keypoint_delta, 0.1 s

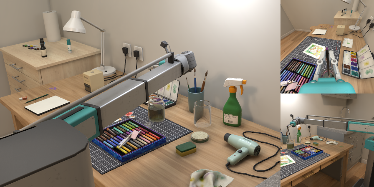R 10 557 1667, -80 26 55, 57 0 82, 6. Camera 826, -3 38 92, 100 7 0

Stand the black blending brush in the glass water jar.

R500528500504500505497500495
